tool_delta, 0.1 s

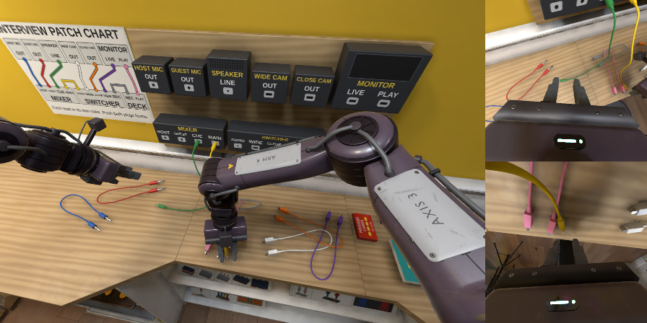R -41 620 243, 4 93 -37, 99 0 11, 26. L -311 434 399, 31 82 48, 85 0 -53, 28. Base. Head -2 44. Camera 660, 0 70 72, 100 0 0

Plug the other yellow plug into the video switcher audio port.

R501500505500501500500 L500500500
